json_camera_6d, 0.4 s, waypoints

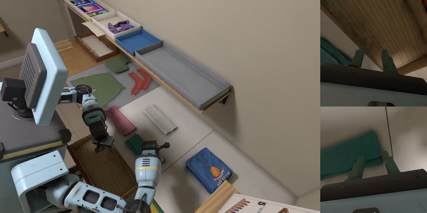R -22 311 1052, 12 55 83, 64 60 -49, 46. L -317 255 1092, 3 69 73, -98 -14 17, 41. Base. Camera 1831, 3 -66 -75
{"right": {"position": [-0.022, 0.311, 1.052], "rotation": [0.761, -0.588, 0.273, 0.637, 0.597, -0.488], "gripper": 0.046}, "left": {"position": [-0.317, 0.255, 1.092], "rotation": [-0.219, 0.713, -0.666, -0.975, -0.142, 0.168], "gripper": 0.041}, "base": [0.000, 0.000, 0.000]}

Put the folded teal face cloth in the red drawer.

{"right": {"position": [-0.022, 0.311, 1.052], "rotation": [0.769, -0.581, 0.265, 0.627, 0.605, -0.490], "gripper": 0.046}, "left": {"position": [-0.268, 0.229, 1.117], "rotation": [-0.416, 0.716, -0.560, -0.907, -0.289, 0.305], "gripper": 0.041}, "base": [0.000, 0.000, 0.001]}
